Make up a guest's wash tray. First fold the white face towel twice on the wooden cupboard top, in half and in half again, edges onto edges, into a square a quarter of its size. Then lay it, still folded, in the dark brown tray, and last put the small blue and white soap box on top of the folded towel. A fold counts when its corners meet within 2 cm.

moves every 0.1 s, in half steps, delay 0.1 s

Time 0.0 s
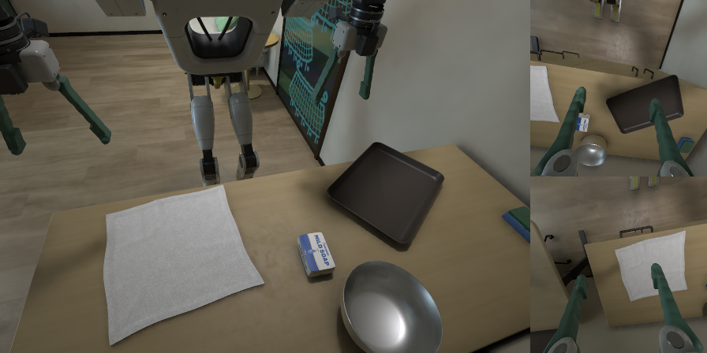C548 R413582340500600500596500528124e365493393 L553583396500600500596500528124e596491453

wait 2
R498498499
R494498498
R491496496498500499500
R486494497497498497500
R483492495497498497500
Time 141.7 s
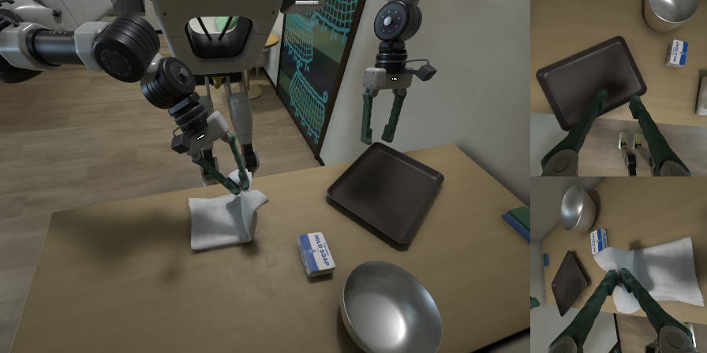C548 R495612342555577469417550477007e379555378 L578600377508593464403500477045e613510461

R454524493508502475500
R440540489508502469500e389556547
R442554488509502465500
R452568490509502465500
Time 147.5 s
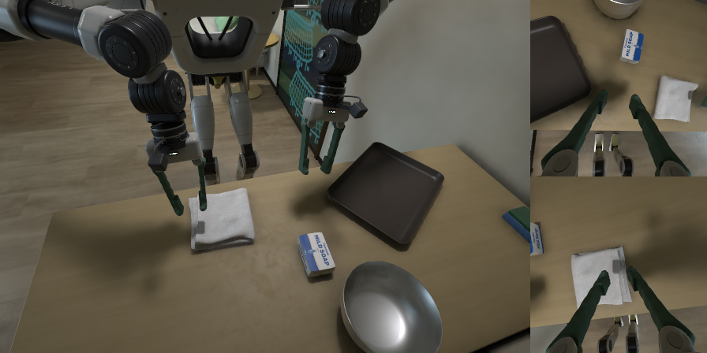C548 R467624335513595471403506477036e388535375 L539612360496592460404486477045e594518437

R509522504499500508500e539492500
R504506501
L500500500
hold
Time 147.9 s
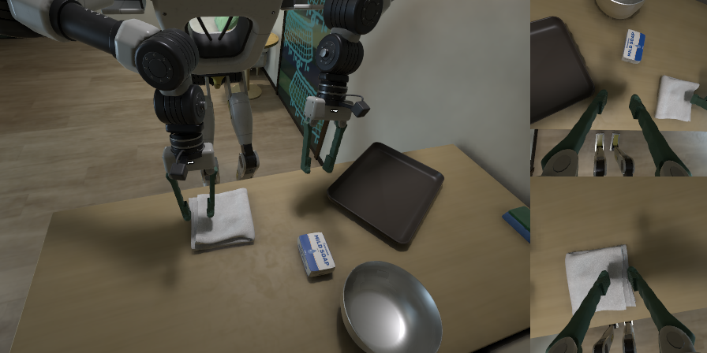C548 R469629336506595470403499477036e398533375 L539612360496592460404486477045e594518437

hold
hold
R500518500501500498503
R500534500
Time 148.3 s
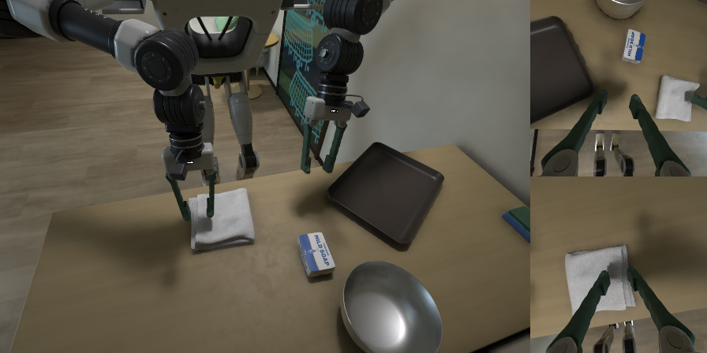C548 R469629336507595470403499477036e397533375 L539612360496592460404486477045e594518437

R498534499
R500526500
R500522500
R500518500498500499492
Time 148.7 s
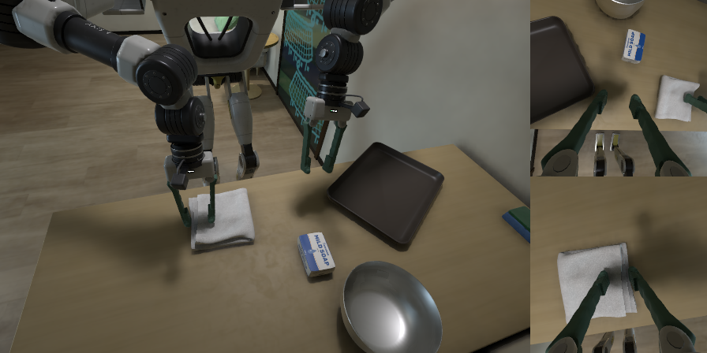C548 R469636336507595470403500477039e397537375 L539612360496592460404486477045e594518437

R504510501
R506504500500500500485
R508502501
R507502503500500500490
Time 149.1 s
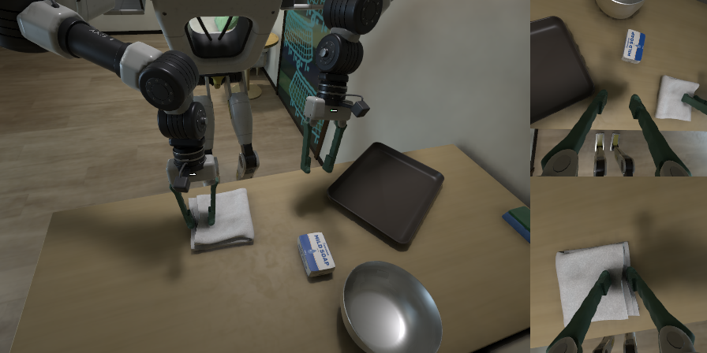C548 R470638336508595470403500477025e398539374 L539612360496592460404486477045e594518437

R507502503
R508502501500500500492
R508500501
R507500503500500500495
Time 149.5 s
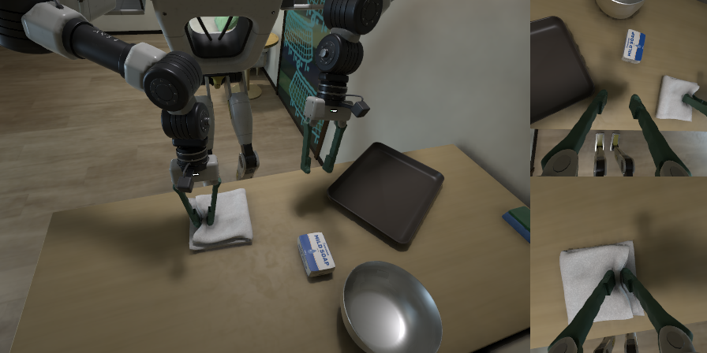C548 R471638336508595470403501477009e399539375 L539612360496592460404486477045e594518437

R508500501
R508502501
R506502502
R504500501
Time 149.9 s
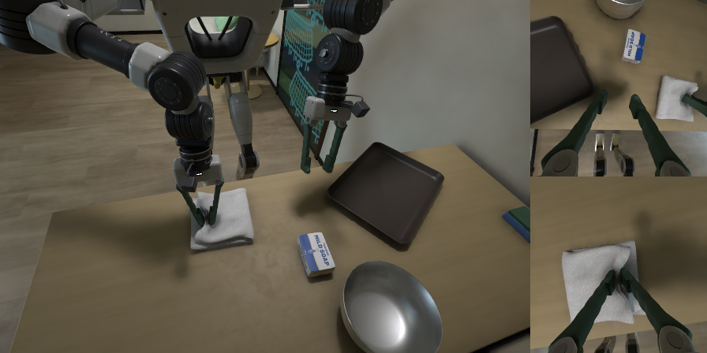C548 R473638336508595470403501477006e401539375 L539612360496592460404486477045e594518437

hold
hold
hold
R508476501
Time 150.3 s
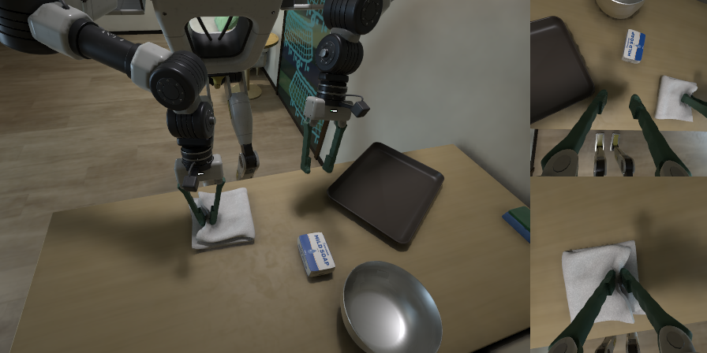C548 R473638337508595470403501477006e401539375 L539612360496592460404486477045e594518437

R514448503
R521432506
R531428508e532442506
R543434510e548434510
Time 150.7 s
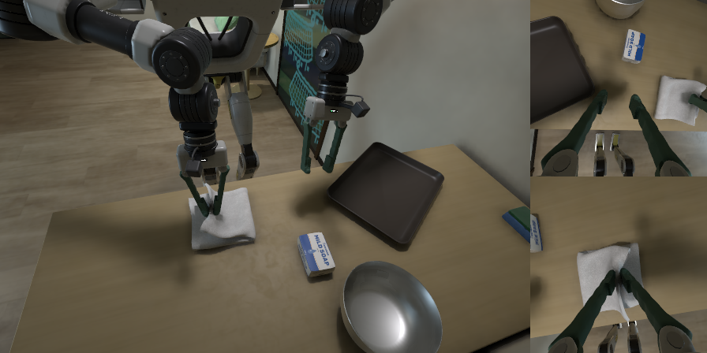C548 R477627338508595470403501477006e403534375 L539612360496592460404486477045e594518437

R549442511e552438514
R531458508e534452513 Le500500500
R504472500e504468506
R466508493502500501500e472498495 L499502502500502500500
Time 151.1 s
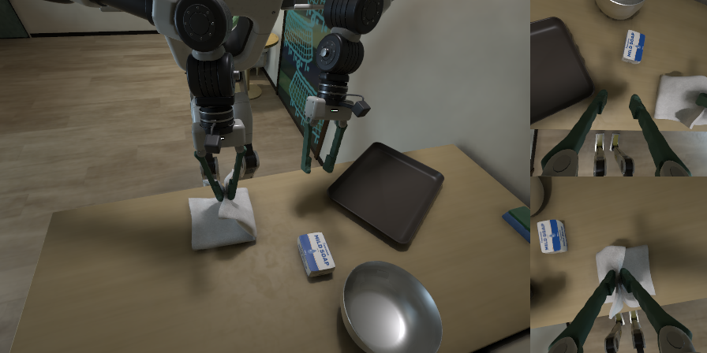C548 R485615339508595470403500477006e412521377 L539612360496592460404486477045e594517437

R444532484e452514490
R443556486e452528490 L498502499500500500500
R454558486 L499498497
R464564492
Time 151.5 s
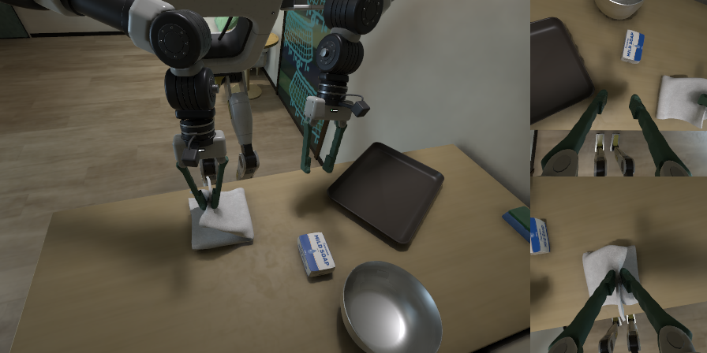C548 R474624337507595470403500477006e404523376 L539612360496592460404486478045e594518438

R476558495e479544494
R484552496e487546495
R489542496e493534497
R494526500e498512499
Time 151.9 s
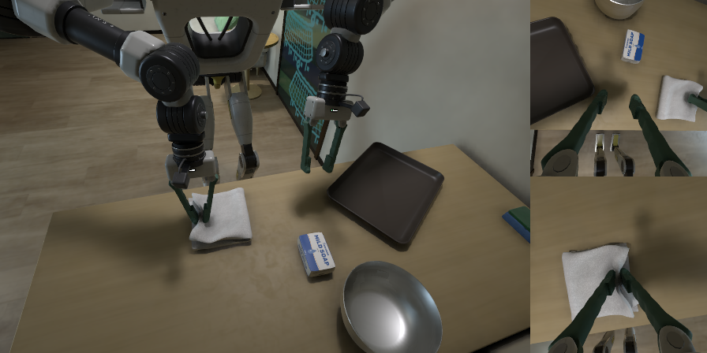C548 R469636335507595471403500477006e399532375 L539612360496592460404486478045e594518438

Re500500500
hold
hold
hold
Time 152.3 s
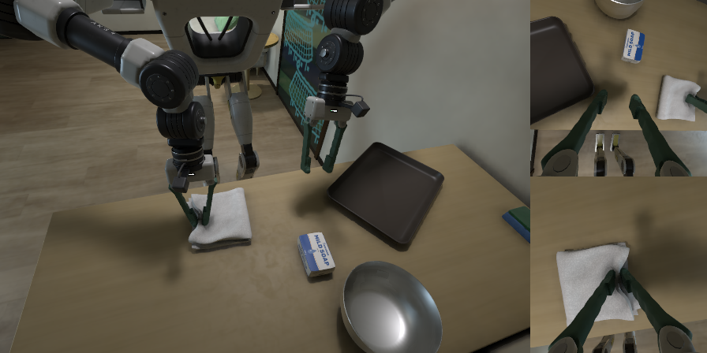C548 R469638336507595470403500477006e399534375 L539612360496592460404486478045e594518438

R496500499500500500508
R493498497500500500520
R491496496
R488492497500500500519
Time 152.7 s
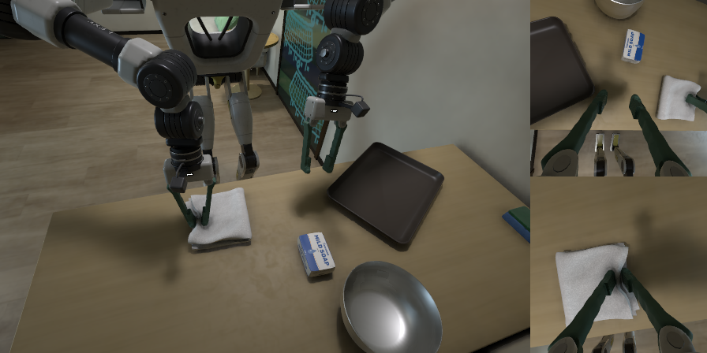C548 R468637335507595470403500477016e398533375 L539612360496592460404486478045e594518438

R486480497
R483468495500500500504 L496500499
R479456494 L478502489
R471448493500500500505 L454504480
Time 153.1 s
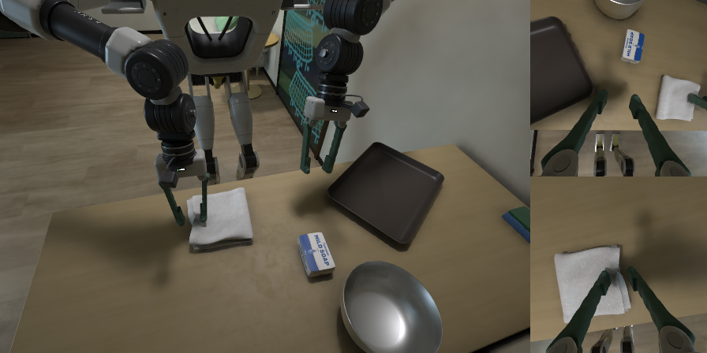C548 R464632334508595470403500477034e394531375 L538612360496592460404486478045e594518437

R462448494501500496500 L433506469
R454452497502500490509 L418508464
R450460502502500479500 L412510461499500497500
R453470505503500469510 L412508461e412502457
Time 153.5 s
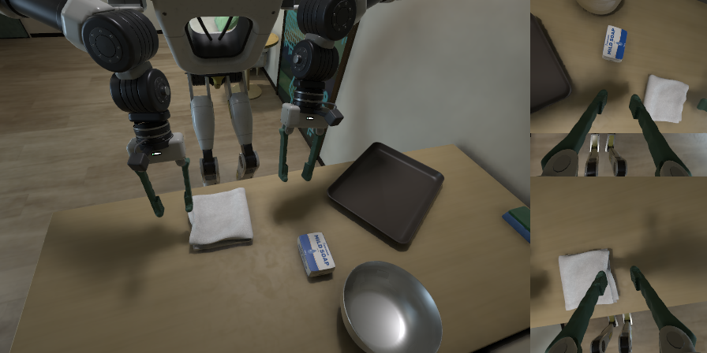C548 R456621334513595470403506477048e383525377 L523614353496592460404486478045e582519429

R451474509504502467500 L414512462
R453476510504502467504 L421518465
R453476510505500465500 L434526470
R453476510505500465500 L446530474497500501500
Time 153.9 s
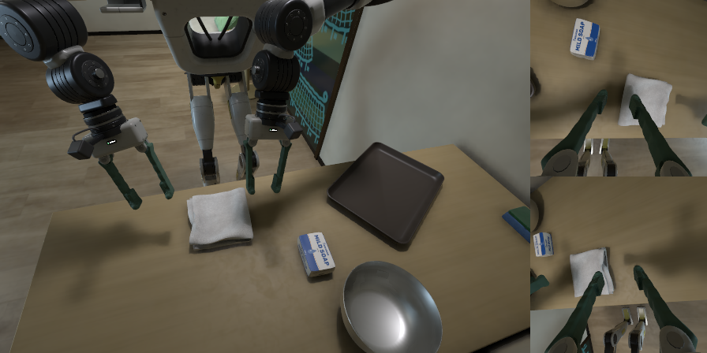C548 R445615336535589472407530478060e355528385 L504617345496592460403487478045e563522421

R458478509505500470500 L454534480
R465482508503500475500 L462530483
R480488503501500486500 L478518489
L495504496498500499500
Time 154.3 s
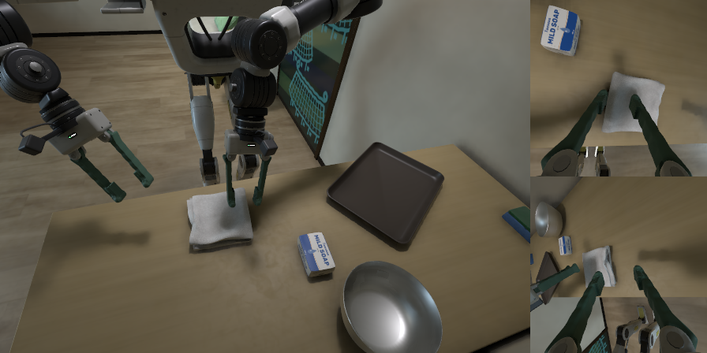C548 R436610338553581474415549480060e335534397 L494624341496591460404486478045e551528417

hold
hold
hold
hold
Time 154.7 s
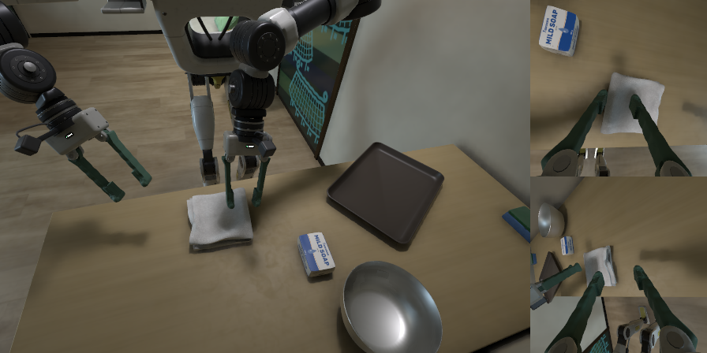C548 R436610338554580474416550480060e333535399 L494624341496591459403486478045e550528417

L499522504502502501500
R500500500 L499544508502504501500
L499550508502504501500
R500500500 L500544506502504501500
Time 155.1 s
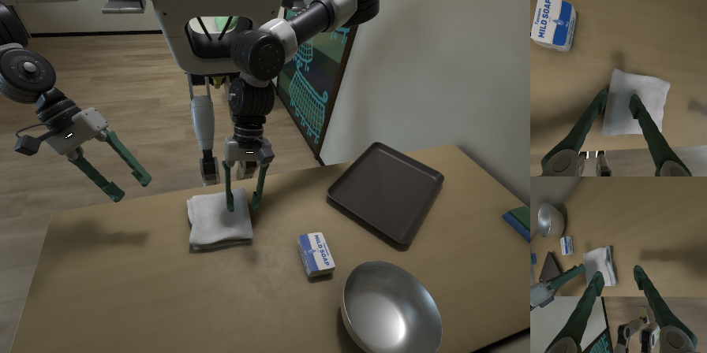C548 R436610338553580474416550480060e334535399 L494630342495592460403486480045e550531417

L500536506
L499526502
L500520500
L500518500
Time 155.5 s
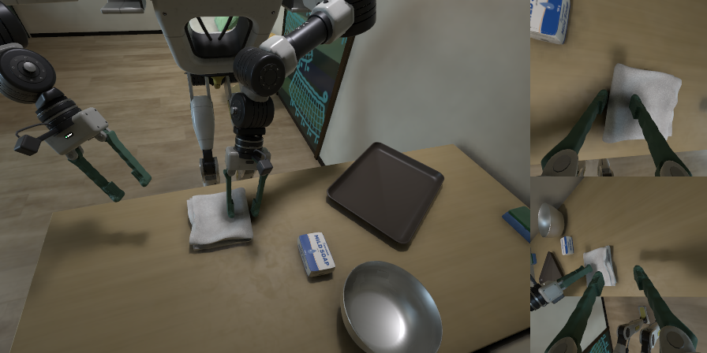C548 R436610338554580474416550480060e334535399 L494637343495592461403486481045e551537417

L500510500
hold
hold
L500506500
L500508500
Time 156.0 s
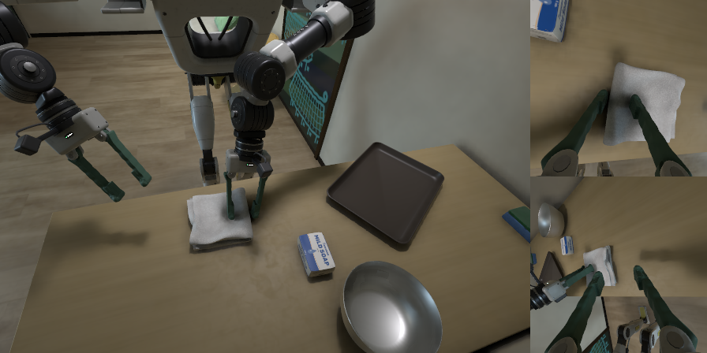C548 R436610338554580474416550480060e334535399 L494639343495592461403486481045e550538417

L500508500
hold
hold
hold
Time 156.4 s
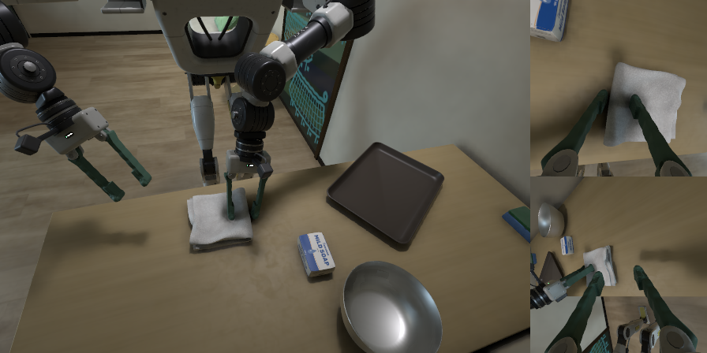C548 R436610338554580474416550480060e334535399 L494639343494592461403486481045e551538417

L497506501501500498492
L494506500
L490506498501500498484
L492506499
L494508500501500498490
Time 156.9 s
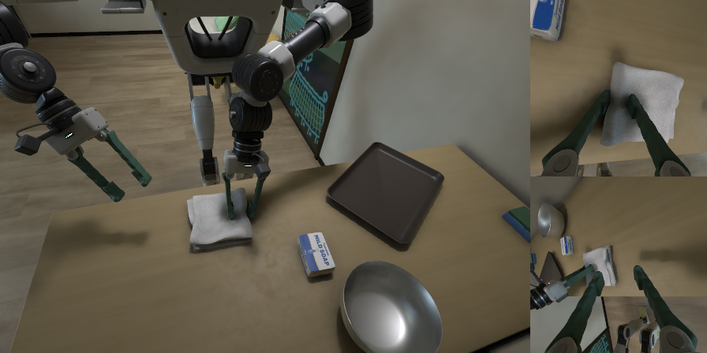C548 R436610338553580474416550480060e334535399 L493639343494592460403486481030e549539416

L492508499e492514499
L492508499501500498490
L492508499501500498490e490518498
L492508499501500498493
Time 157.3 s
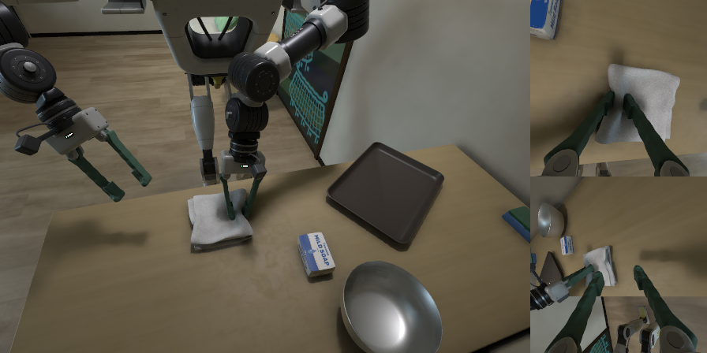C548 R436610338553580474416550480060e333535399 L491639342494592460403486481014e548540416

L490508498502500501494
L490508498502500501495e493512502
L494508500501500498495
L496508500501500498495
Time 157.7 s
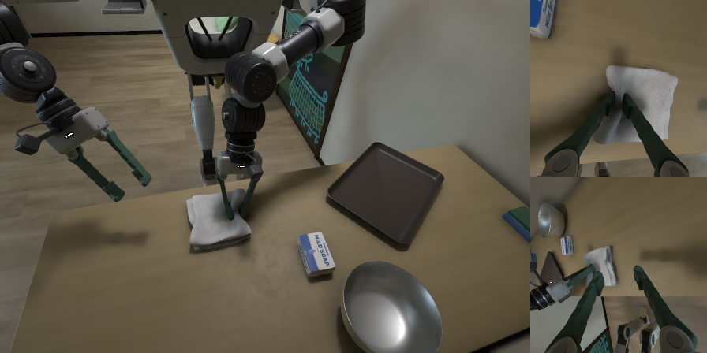C548 R436610338553580474416550480060e333535399 L489639342494592461403486481010e546542416

hold
hold
hold
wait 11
L494484498
